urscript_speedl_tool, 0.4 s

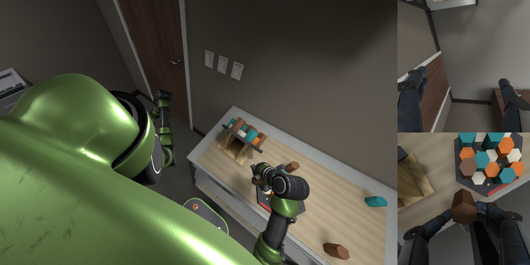R 285 664 165, 15 99 6, 42 -1 -91, 38, tips 0 -27 144, 12 28 147, -12 28 146. L -265 762 594, -5 97 23, -75 11 -66, 126, tips 0 75 145, 12 -74 147, -12 -74 147. Base. Camera 849, 0 84 54, 100 0 0

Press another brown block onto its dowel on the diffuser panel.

speedl(in_tool([0.070, 0.115, -0.002, -0.06, -0.30, 0.64]), a=5) # right
rq_move(208) # right
set_thumb([0.000, 0.000, 0.000]) # right
set_index([0.000, 0.000, 0.000]) # right
set_middle([0.000, 0.000, 0.000]) # right
speedl(in_tool([0.000, 0.000, 0.000, 0.00, 0.00, 0.00]), a=5) # left
rq_move(0) # left
set_thumb([0.000, 0.000, 0.000]) # left
set_index([0.000, 0.000, 0.000]) # left
set_middle([0.000, 0.000, 0.000]) # left
set_base([0.000, 0.000, 0.000])
